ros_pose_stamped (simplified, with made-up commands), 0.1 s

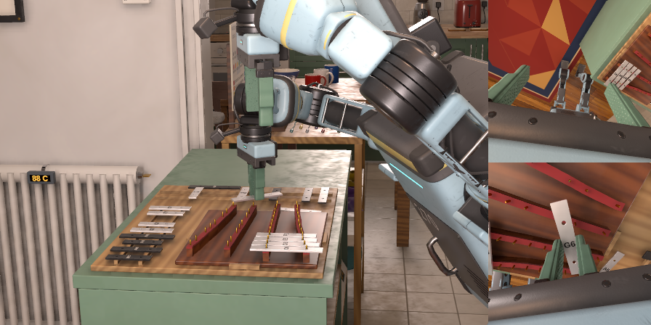R 400 -324 92, 0 -1 -100, 20 -98 1, 19. L 471 146 366, 0 0 -100, 0 -100 0, 110. Base. Camera 679 1368 600, -14 -96 -25, -99 16 -3
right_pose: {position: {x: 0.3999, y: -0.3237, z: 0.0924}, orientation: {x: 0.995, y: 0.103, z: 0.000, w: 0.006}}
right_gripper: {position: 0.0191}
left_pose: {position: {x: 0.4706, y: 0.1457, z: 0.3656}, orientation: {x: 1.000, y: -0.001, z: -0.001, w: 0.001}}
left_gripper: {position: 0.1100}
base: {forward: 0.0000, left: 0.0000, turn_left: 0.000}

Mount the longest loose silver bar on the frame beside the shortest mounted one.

right_pose: {position: {x: 0.3835, y: -0.2640, z: 0.0914}, orientation: {x: 1.000, y: -0.019, z: -0.002, w: 0.001}}
right_gripper: {position: 0.0001}
left_pose: {position: {x: 0.4706, y: 0.1459, z: 0.3655}, orientation: {x: 1.000, y: -0.001, z: -0.001, w: 0.001}}
base: {forward: -0.0001, left: -0.0002, turn_left: 0.000}
